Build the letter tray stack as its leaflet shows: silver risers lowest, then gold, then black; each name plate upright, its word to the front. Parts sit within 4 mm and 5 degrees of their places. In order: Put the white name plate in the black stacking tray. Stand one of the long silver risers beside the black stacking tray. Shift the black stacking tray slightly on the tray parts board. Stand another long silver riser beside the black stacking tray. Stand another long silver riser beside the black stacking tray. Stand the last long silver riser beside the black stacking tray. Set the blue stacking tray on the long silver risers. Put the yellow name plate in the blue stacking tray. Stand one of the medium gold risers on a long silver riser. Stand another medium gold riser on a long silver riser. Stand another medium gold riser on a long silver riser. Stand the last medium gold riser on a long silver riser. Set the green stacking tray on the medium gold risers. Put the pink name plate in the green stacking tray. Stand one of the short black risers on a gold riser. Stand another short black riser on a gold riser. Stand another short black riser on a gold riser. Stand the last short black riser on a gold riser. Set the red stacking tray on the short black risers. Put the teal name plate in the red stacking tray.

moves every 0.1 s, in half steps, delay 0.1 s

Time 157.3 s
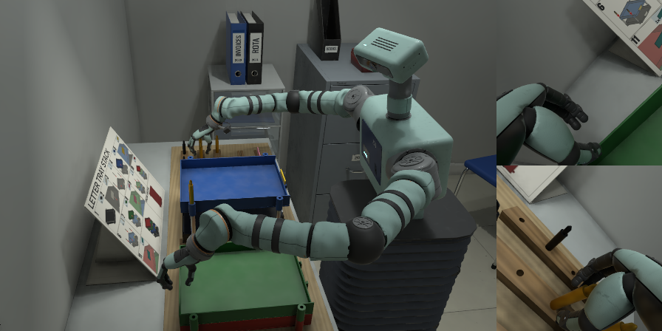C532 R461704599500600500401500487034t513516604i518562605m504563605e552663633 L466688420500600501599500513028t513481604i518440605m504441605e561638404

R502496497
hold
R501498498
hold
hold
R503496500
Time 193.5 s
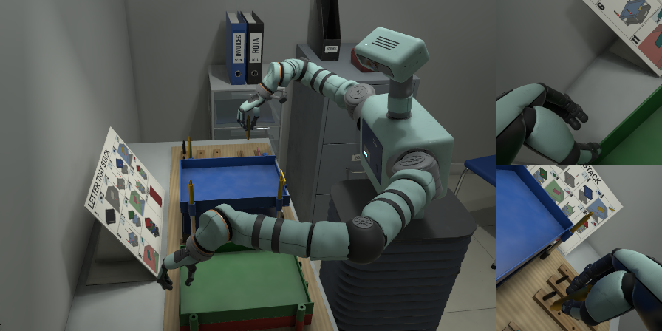C532 R509660565499600500402499479005t513529604i518547605m503545605e555633639 L466688420500600501599500513028t513481604i518440605m504441605e561638404

R555496450498486499500
R549498455500486497500
R538502461500488497500
R526510474500492500500
R516518487t502509497i499494498m501498499
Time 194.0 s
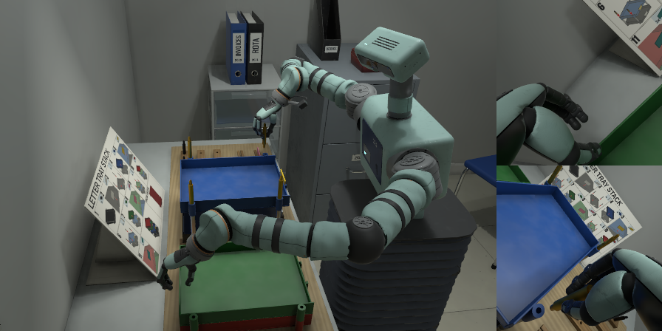C532 R520661554500600500405500469005t513529604i518547605m503545605e549631634 L466688419500600501599500513028t513481604i518440605m504441605e561638404

R507518498t502507498i499495499m501499500
R503512502498500499500
Rt501507498i499494498
Rm500498499
R503498500
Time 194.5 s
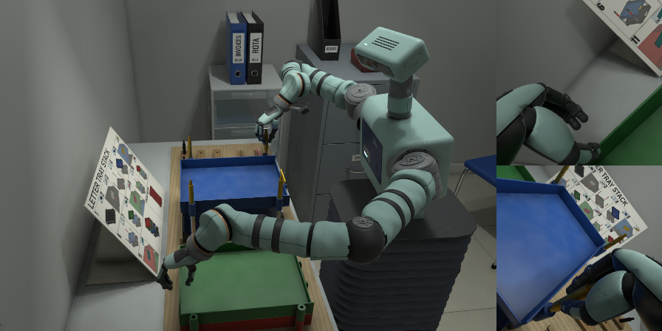C532 R521664553500600500405500468006t513529604i518548606m504546605e549633634 L466688420500600501599500513028t513481604i518440605m504441605e561638404

hold
R502498501
R502498504498500503500
R503498505497500508500
R503498505497500508500
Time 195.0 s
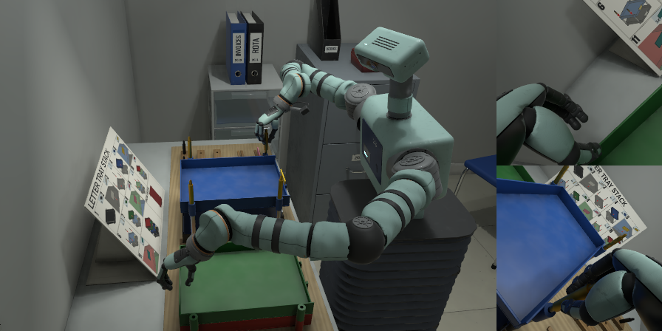C532 R520664554497600499405497468006t513529604i518548606m504546605e550634635 L466688420500600501599500513028t513481604i518440605m504441605e561638404

R503498502496500505500
R502500501498500503500
R502502501
R502502501
R503502500
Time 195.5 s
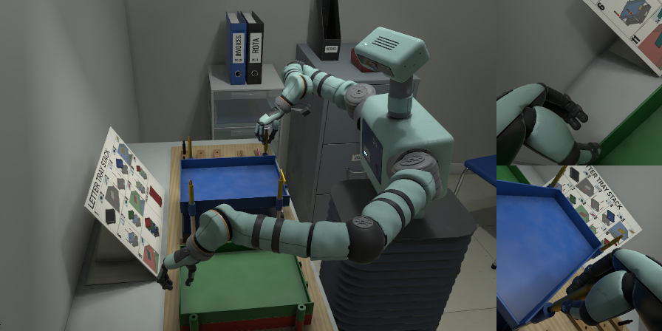C532 R520665554495600497405494468006t513529604i518548606m504546605e551635636 L466688420500600501599500513028t513481604i518440605m504441605e561638404

R503504500
R503504500
R502504501
R502504501
R502504501
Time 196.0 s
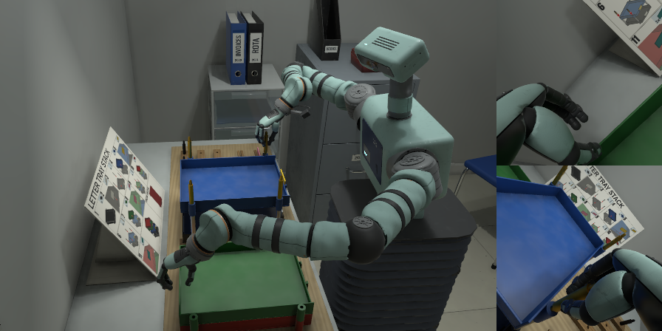C532 R520667554495600497405494468006t513529604i518548606m504546605e551637636 L466688420500600501599500513028t513481604i518440605m504441605e561638404

R502504501
R503506500
R503506500
R502504501e497516498
R502506501t500507498
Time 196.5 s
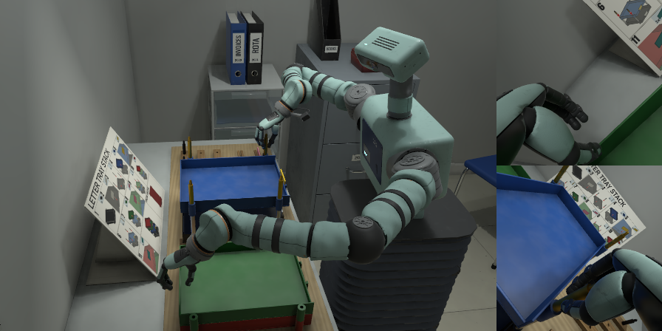C532 R520669554495600497405494468005t513529604i518547606m504546605e551639636 L466688420500600501599500513028t513481604i518440605m504441605e561638404

Rt500508497i499493497
R502496501t500510497m500498499
hold
hold
hold
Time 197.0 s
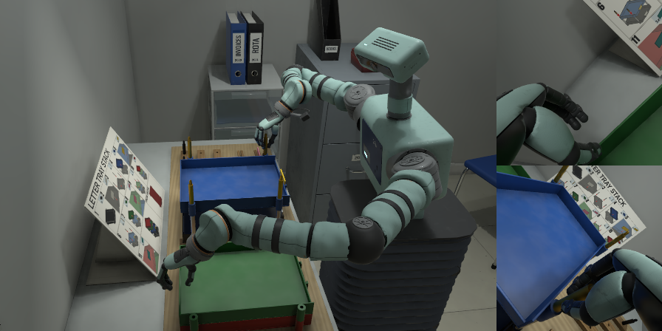C532 R520669554495600497405494468005t513529604i517547605m503546605e551639636 L466688420500600501599500513028t513481604i518440605m504441605e561638404

hold
hold
Rt500506498i500495498m500499499
Rt500501500i500499500m500499500
R504496501t500499500i500501500m500501500
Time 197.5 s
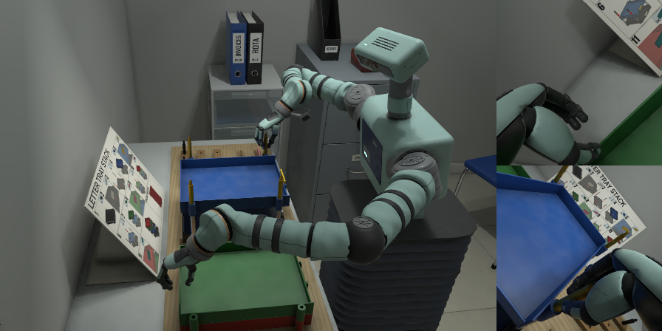C532 R520669554495600497405494468006t513529604i517548605m503546605e551639636 L466688420500600501599500513028t513481604i518440605m504441605e561638404

Rt500498500i500502500m500502500
R502496501t500498500i500502500m500503500
Rt500498500i500503500m500503500
Rt500493500i500508500m500509500
Rt500489500i500512500m500513500
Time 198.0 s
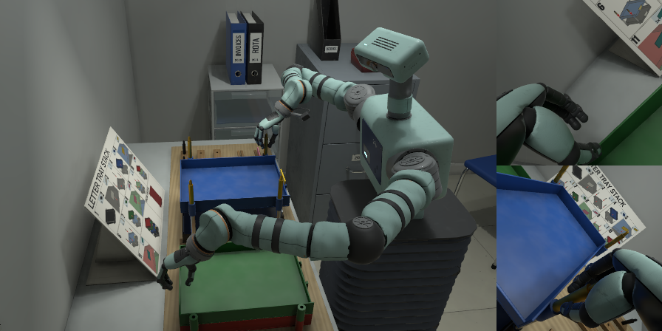C532 R520669554495600497405494468012t513526604i517551605m503549605e551639636 L466688420500600501599500513028t513481604i518440605m504441605e561638404

Rt500491500
Rt500495500
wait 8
R503498500
hold
hold
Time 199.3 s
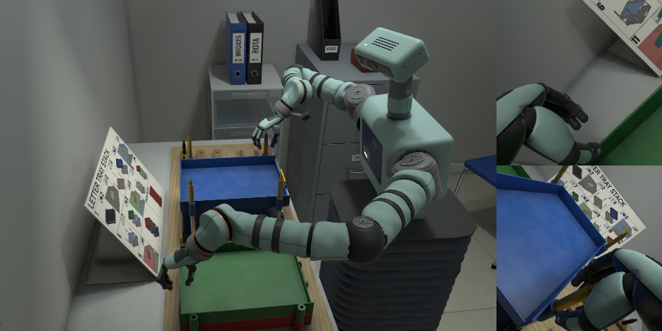C532 R520669554495600497405494468033t513516604i517562606m503562605e551639636 L466688420500600501599500513028t513481604i518440605m504441605e561638404

hold
Re494526495
Re490558487
Re488574480
Re487576474
R504494501t500503500i500498500m500499500e487556477
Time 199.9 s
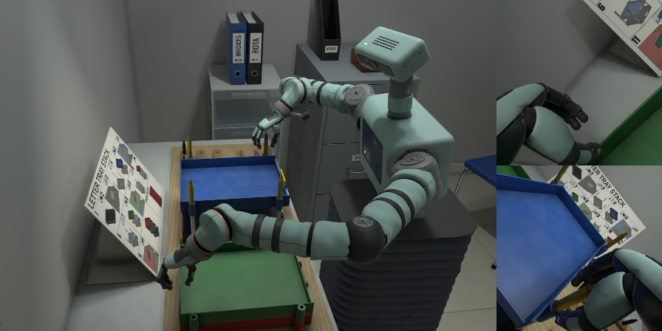C532 R520669554495600496405494468033t513516605i517562606m503562605e548653632 L466688420500600501599500513028t513481604i518440605m504441605e561638404

R504484501t500507499i500495499m500498499e490514487
R503472500t500502500i500498500m500499500e491484495
R502460501t500505499i500496499m500498500e492468497
R503448500t500498500i500501500e489458494
R504440495m500499500
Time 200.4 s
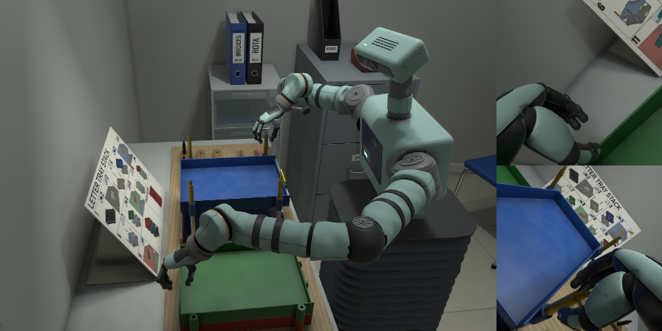C532 R521660554495600497405494468025t513521604i517558605m503560605e546648631 L466687420500600501599500513028t513481604i518440605m504441605e561638404

R508444473501502498500
R516456444501504498500
R522470421502506497500e448436420
R524482409501506496500
R524486406501506496500
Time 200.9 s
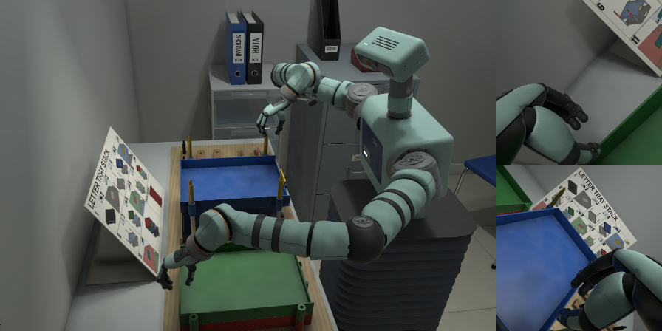C532 R524651537497600499404497472028t513519604i517560605m503559605e535629614 L466688420500600501599500513028t513481604i518440605m504441605e561637404

R524486409501506496500e469448398
R525486407500506497500e475458396
R525492405498506499500e484466395
R525494405498504499500e493472397
R525496405497504500500e499482399
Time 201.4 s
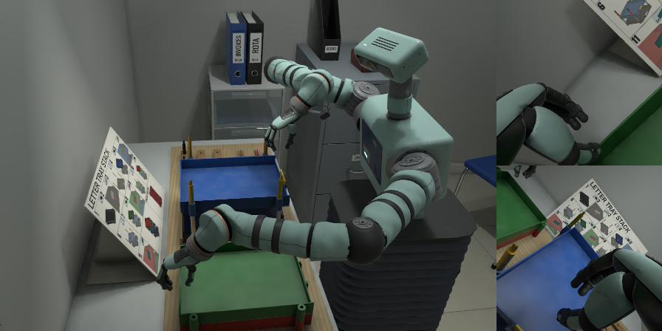C532 R530649511500600501402500478028t513519604i517560605m503559605e530615585 L466688419500600501599500513028t513481604i518440605m504441605e561638404

R525498405497504500500e504490398
R522498405497504500500e511494399
R519498405497504500500e516500403
R521494407497504500500e524502406
R524500409497504500500e527510409
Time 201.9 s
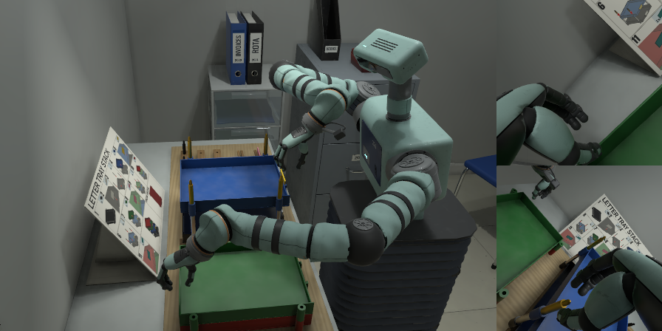C532 R535648484500600502401500483028t513519604i517560605m503559605e534611557 L466688419500600501599500513028t513481604i518440605m504441605e561638404

R522508408497504500500e529528408
R520528417497504500500e526544419
R517556434e519558438
R511578457e508558461
R506592479494500501500e499556479
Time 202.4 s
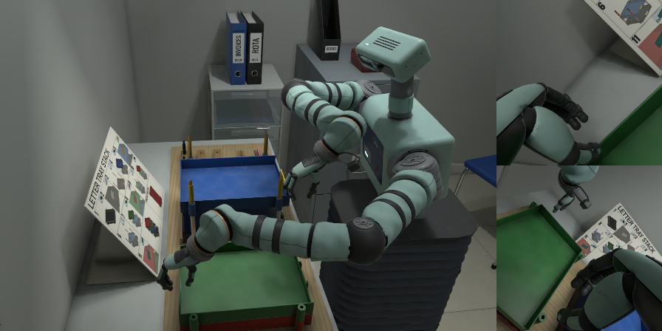C532 R540660463500600502401500487028t513519604i517560605m503559605e541620537 L466688419500600501599500513028t513481604i518440605m504441605e561637404

R503592490e496556489
R500582490e500550487
R503572490e503540487
R503562492500500500500e503540490
R501548496e503544492
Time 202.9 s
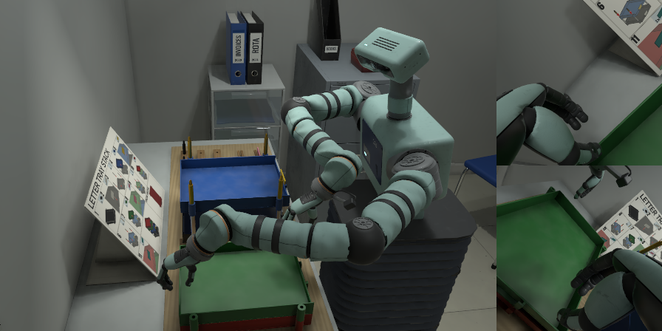C532 R540683460500600500401500487028t513519604i517560605m503559605e541632534 L466688419500600501599500513028t513481604i518440605m504441605e561638404

R502538497e501544496
R504528498
R501516498
R500506500
hold
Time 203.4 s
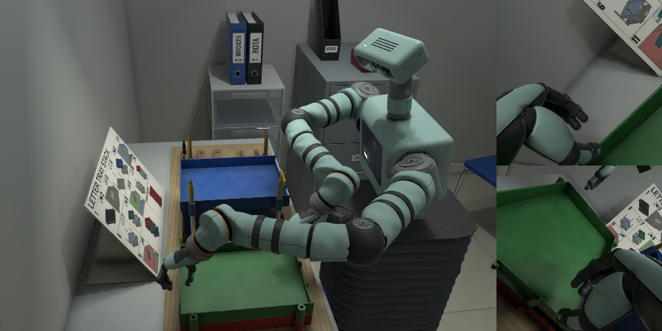C532 R539690458500600500401500487028t513519604i517560605m503559605e542638533 L466688419500600501599500513028t513481604i518440605m504441605e561638404

R503496502
hold
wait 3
R501498506
hold
hold
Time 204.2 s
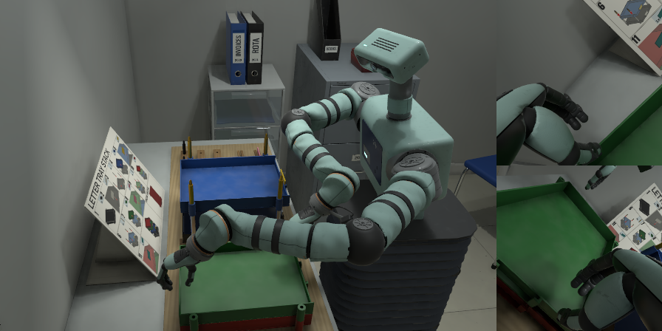C532 R539691459500600500401500487028t513519604i517560605m503559605e541639533 L466688419500600501599500513028t513481604i518440605m504441605e561638404

R503496502
hold
L503498502
R502500501 L503500502
R500506503e501496498 L502504501
R502508504e501494498 L502508501
R503506502e501498498 L503508502
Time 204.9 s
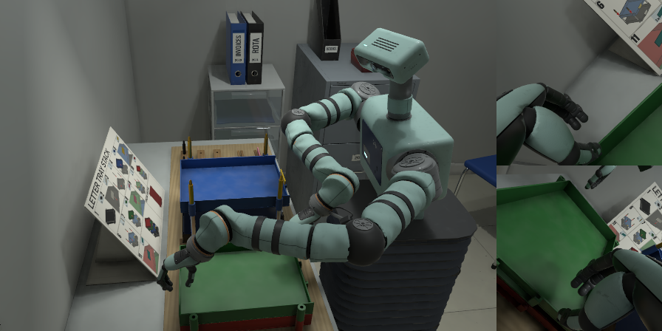C532 R539692459500600500401500487028t513519604i517560605m503559605e542638533 L466689419500600501599500513028t513481604i518440605m504441605e561638404

R503506502e501500498 L503506502
R502508504e501502498 L503506502
R500508503 L503506502
R503508502 L503506502
R503508502 L502508504
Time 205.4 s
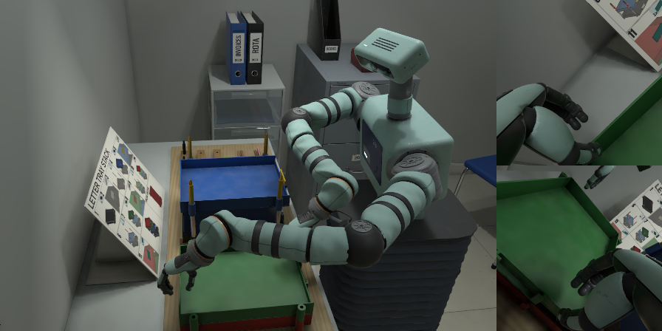C532 R539695459500600500401500487028t513519604i517560605m503559605e542638533 L466692419500600501599500513028t513481604i518440605m504441605e561640404

R503508502 L502508504
R503508502 L503508502
R502508501 L503506502
R500508503 L503506502
R502508504 L502508501
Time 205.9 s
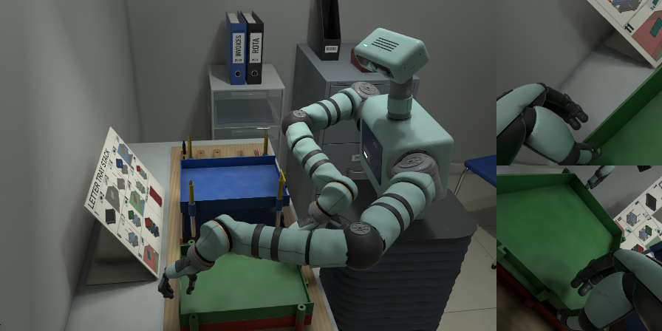C532 R539698459500600500401500487028t513519604i517560605m503559605e542640533 L466695419500600501599500513028t513481604i518440605m504441605e561641404

R503508502 L500508503
R503508502 L502506504
R502508504 L503506502
R502506501 L503508502
R502506501 L502508501
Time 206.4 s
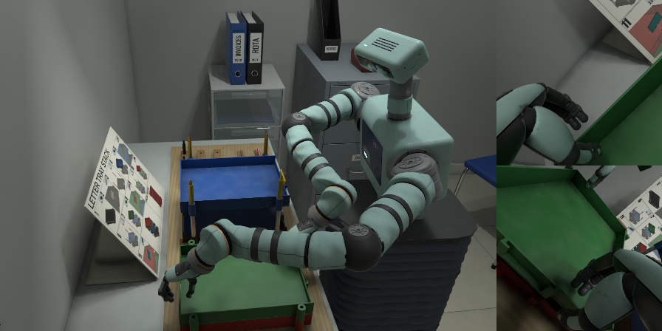C532 R539701459500600500401500487028t513519604i517560605m503559605e542642532 L466698419500600501599500513028t513481604i518440605m504441605e561643404

R503506502 L502504501
R502504504 L503502502
hold
hold
hold
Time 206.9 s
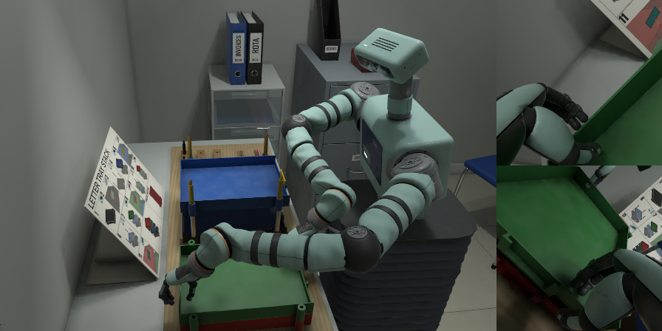C532 R539703459500600500401500487028t513519604i517560605m503559605e542643532 L466700419500600501599500513028t513481604i518440605m504441605e561644405

L502496501
Rt500501500i500499500m500498500 Lt500498500i500502500m500502500
Rt500504500i500496500m500495500 Lt500496500i500505500m500504500
Lt500496500i500505500
Ri500496500m500495500 Lt500496500i500505500m500504500
Rt500503500i500496500m500495500 Lt500496500i500505500m500504500
Rt500503500i500496500m500495500 Li500505500m500504500
Rt500503500i500496500m500495500 Lt500497500i500506500m500504500
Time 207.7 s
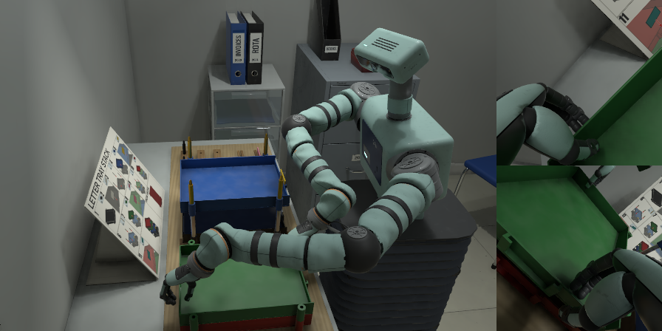C532 R539703459500600500401500487018t513523604i517554605m503552605e542643532 L466700419500600501599500513016t513475604i518447606m504446605e561644405

Rt500503500i500496500m500495500 Lt499496500i500506500m500504500
Rt500503500i500496500m500495500 Li500506500m500504500
Rt500503500i500496500m500495500 Lt500496500i500506500m500504500
Rt500504500i500496500m500495500 Lt500496500i500505499m500504500
Ri500496500m500496500 Lt500496500i500501499m500505500
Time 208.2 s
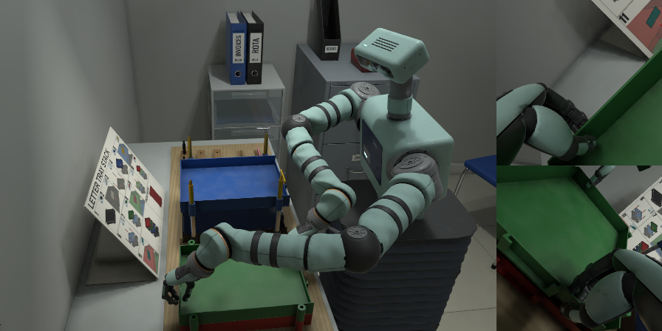C532 R539703459500600500401500487007t513527604i517549605m503545605e542643532 L466700419500600501599500513005t513471604i518454606m504452605e561644405

Rt500504500i500495500m501500500 Lt500496500m500505500
Rt500504500i500495500 Lt500499500i500502500m500501500
Rt500501500m500499499 Lt501493498i499508498m500501499
Rt500506498i500497498m500496498 Lt502486494i499512495m500503497
R502498501t501513495i499492496m500493497 Lt502481491i498515493m500506496
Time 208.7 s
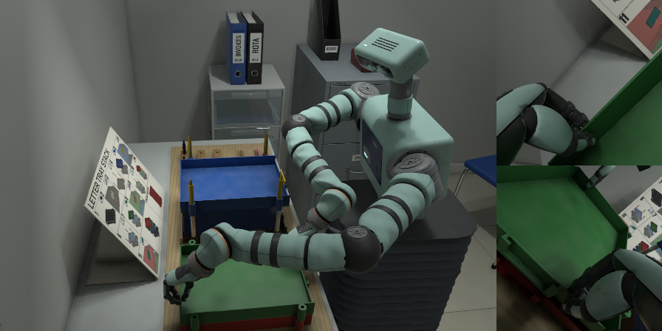C532 R540703459500600500401500487001t513530605i518544606m504545606e542643532 L466700419500600501599500513001t513468605i518456606m504455605e561644405

Rt502519492i499489494m501492497 Li498513494
Ri499490495 Lt502481492i497514494
Rt502518492i500490495
hold
Rm499493496
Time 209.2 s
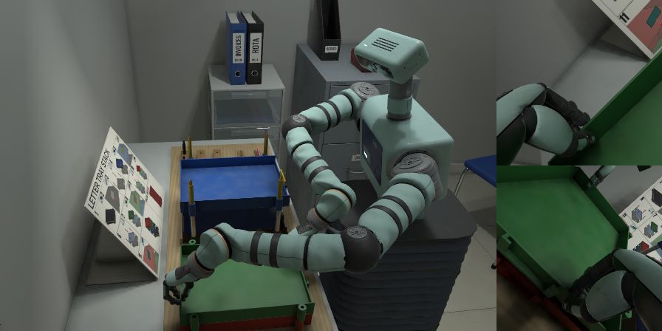C532 R539703459500600500401500487000t513532604i518542604m505542605e542643532 L466700419500600501599500513000t514467604i521457606m503456604e561644405

hold
hold
hold
hold
Li495515493
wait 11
Rt502519492m501492496 Li496516492m500504498
hold
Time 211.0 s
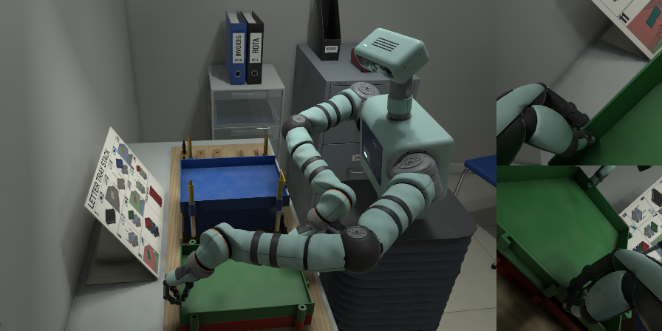C532 R539703459500600500401500487000t513531604i520542604m502542605e542643532 L466700419500600501599500513000t513467604i520457606m503456604e561644405

L503494505
L502494507
hold
Rm503491495
L503494502
hold
R502492504 L503492502
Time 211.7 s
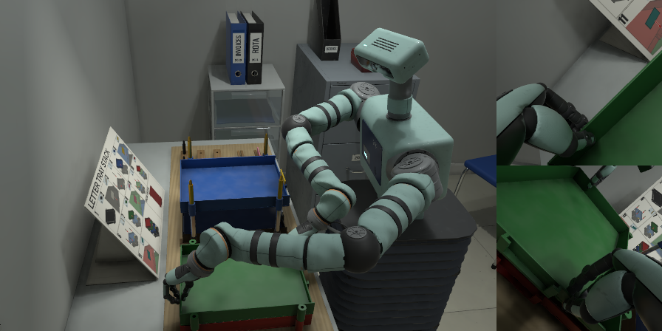C532 R539703459500600500401500487000t513531604i520541604m502541605e542643532 L466700420500600501599500513000t513467604i518457605m503456604e560644405

R502488504 L503488502
R503482502 L503480502
R503476502 L503474502
R503468502 L503466502
R503462502i497490495m503490494 L500460503
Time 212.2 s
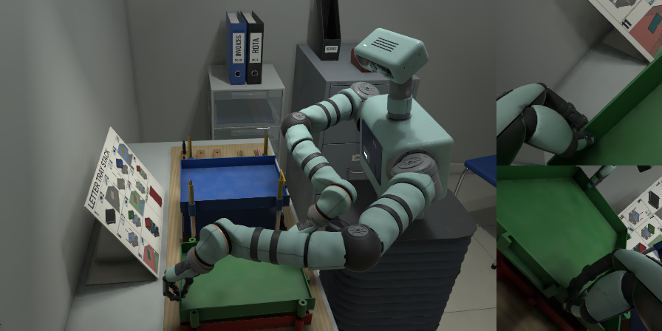C532 R539699459500600500401500487000t513531604i520541604m502541605e542640533 L466696420500600501599500513000t513467604i518458605m503456604e561642404

R501456506 L499454504
R497450508 L496450505
R489446507e497464508 L491446505
R484442508e497462510 L484440508
R478436508e496456512 L480434509
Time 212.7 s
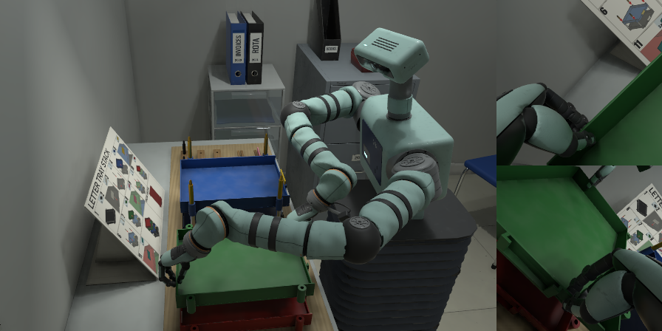C532 R537687460500600500401500487000t513531604i519541604m502541605e541633534 L463684420500600501599500513000t513468604i518458605m503457604e560638405

R474432510e496458515 L477432510
R473430509 L474432510m501503499
R474428507 L474426510
R482430506 L483428509
R489426507 L489424507
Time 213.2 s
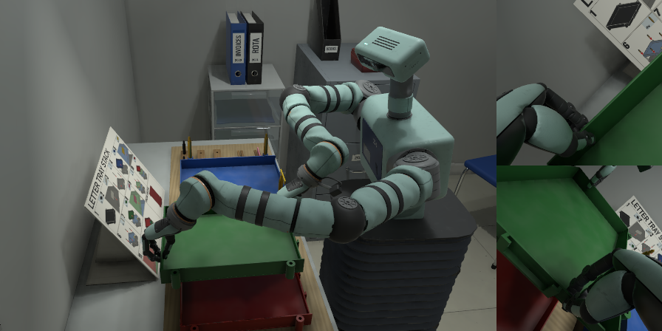C532 R530669461500600500401500487000t513531604i519541604m502541605e540622538 L456667422500600501599500513000t513467604i518458605m504456604e553631413

R495422506e506472502 L496422505
R501422506e504484501 L502422507
R503426515e501482506 L506426515
R503434528 L503432528
R503454548 L503450548
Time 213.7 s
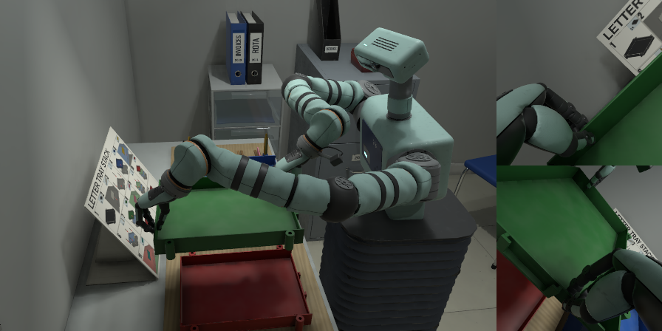C532 R529649464500600500401500487000t513531604i519541604m502541605e541614540 L455647424500600501599500513000t513467604i518458605m504456604e550623419

R503474567 L506474566
R504488575 L504488575
R504494572 L503492574e490490523
R505496571e480496561 L504494572
R507496572t501520491e480502563 L505496573
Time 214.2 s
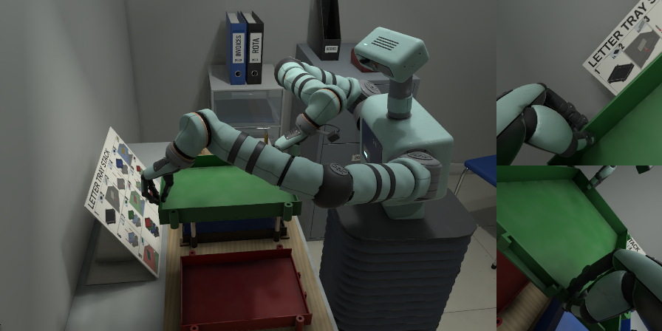C532 R529645483499600499401499486000t513531604i519541604m502541605e535606559 L455642444500600501599500513000t513467604i518458605m504456604e547618425

R507498575 L504496575
R506498576 L501496575
R505498578 L503494577
R505496578 L506494576t501480491m500502499
R506496576e495508573 L507496575
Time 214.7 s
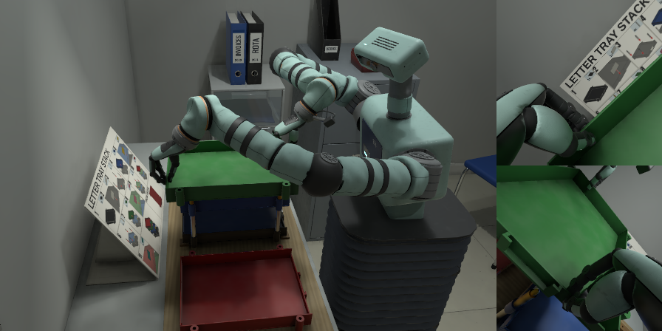C532 R530645504499600499401499487000t513532604i519542604m502542605e533604579 L455642465500600501599500513000t513468604i518458605m504457604e543617433

R505496573 L507498575
R503496574 L505496573
R503496574 L505494573
R502498568e508518567 L508494567
R504500562 L507494559e491492544
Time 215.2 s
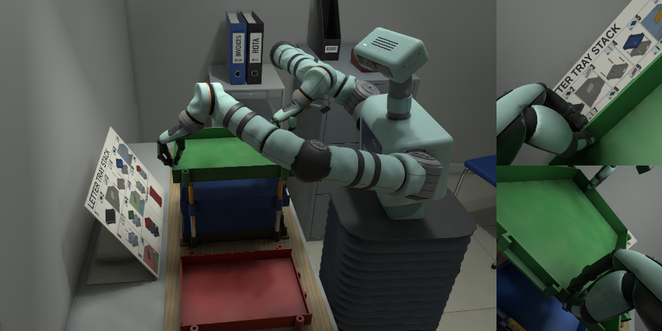C532 R530645524500600499401499487000t513531604i519541604m502541605e535607599 L456643485500600501599500513000t512467604i518458605m504456605e539616445

R503500554 L504496552
R501498547 L504494547
R502496540 L503496541
R503496535 L503498535
R503500525 L504502524
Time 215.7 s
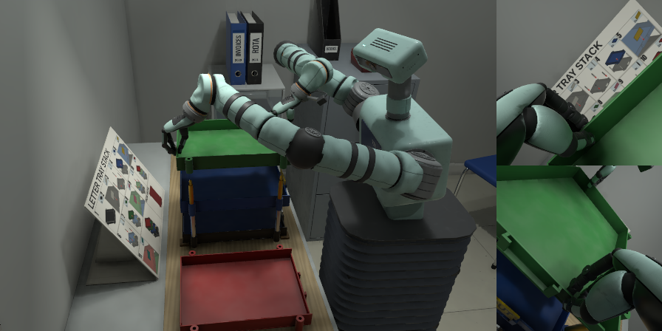C532 R530646537500600500401500487000t513531604i519541604m502541605e540609613 L456643498500600501599500513000t512467604i518458605m504456605e537614455

R503506515 L506506515
R503506505 L505506507
R503502500 L502504501
R502500497 L503500500
hold
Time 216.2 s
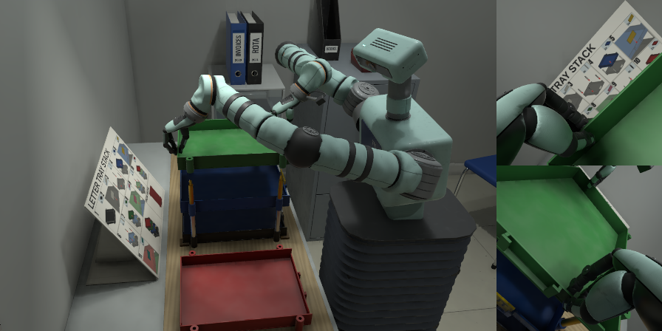C532 R530648539500600500401500487000t513531604i519541604m502541605e540611615 L456645500500600501599500513000t512467604i518458605m504456605e537615456

hold
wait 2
L504496498
R502496497 L507498495
R504496495
hold
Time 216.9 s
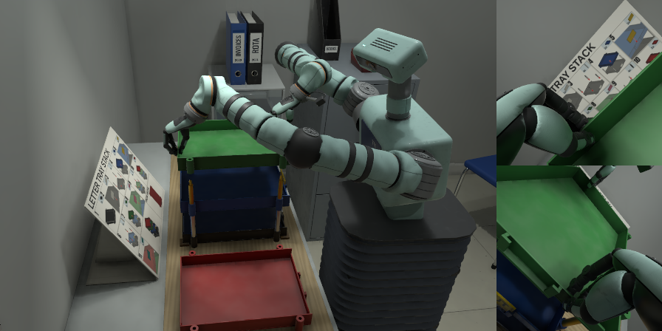C532 R530648538500600500401500487000t513531604i519541604m502541605e540611614 L456645499500600501599500513000t512467604i518457605m504456605e537616455

L504494498
hold
hold
R501498498 L504498498
R500502500502498501500 L502502497502500501500
R500506500 L502504497
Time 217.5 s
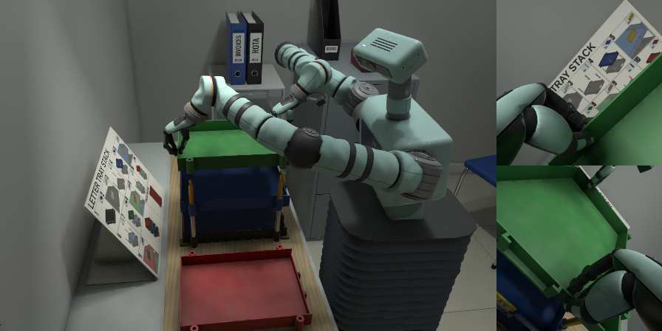C532 R530648538500600500401500487000t513531604i519541604m502541605e540611614 L456646499499600501599500513000t512467604i518457605m504456605e537616455

R500506500 L504506498502498501500t503481492
R500506500502500501500 L504506498
R501508498 L504506498
R502508497 L505506497
R501506498 L505506497
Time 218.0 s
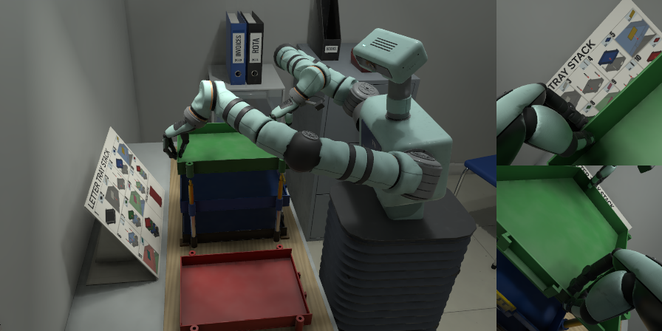C532 R529652539499600501401499486000t513531604i519541604m502541605e539613614 L456649499499600502599501514000t512467604i518457605m504456605e537617453

R503504500 L504504498
R503502500e493516499 L504502501
R503502500 L504502501
R503504500 L506502499
R503504500 L504504498
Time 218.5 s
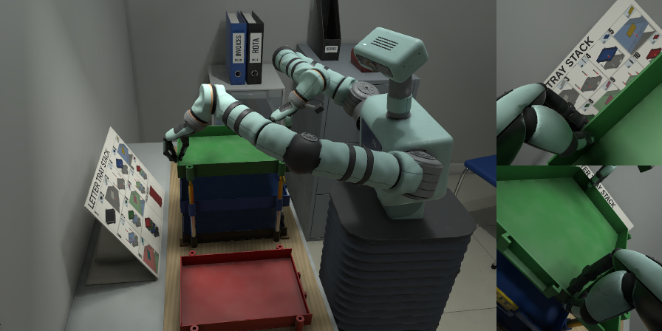C532 R529654539499600501401499486000t513531604i519541604m502541605e538615614 L456650499499600502599501514000t513467604i518457606m504456605e537618453

R504502498 L504502498
R504502498 L504502498
R503502500 L504502498
R503502500 L504502498
R503502500 L504502498
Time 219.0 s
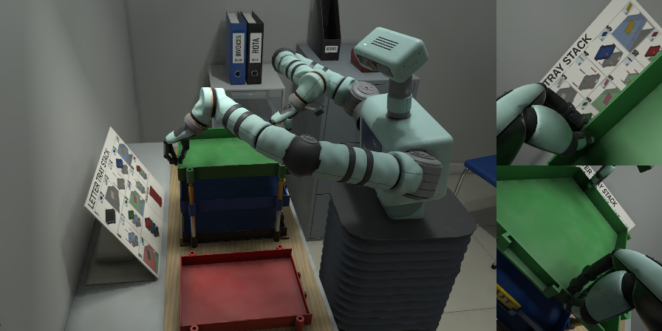C532 R529656539499600501401499486000t513531604i519541604m502541605e538617614 L456653499499600502599501514000t513467604i518457605m504456605e537619452

R504502498 L504502498
R504502498 L504502501
R504502498 L503500500
R503500500 L503500500
R503500500 L504500498
